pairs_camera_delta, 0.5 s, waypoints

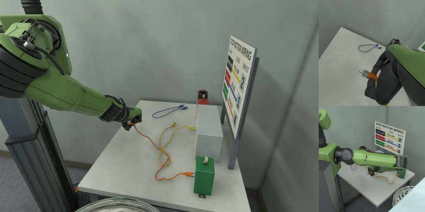R -117 88 767, 5 75 66, 48 -60 64, 2, tips 18 34 106, 18 57 108, 7 44 63, -10 43 56. Base. Camera 1406, -2 -89 -45

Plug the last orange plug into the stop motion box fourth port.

position x=+16 y=+0 z=+4 rotation rx=+11.0 ry=+14.4 rz=+12.1 grip=-2 thumb thumb_x=+0 thumb_y=+6 thumb_z=-3 index index_x=+2 index_y=-8 index_z=-5 middle middle_x=+0 middle_y=+0 middle_z=+0 ring ring_x=+0 ring_y=+0 ring_z=+0 | base forward=+0 left=+0 turn_left=+0.0
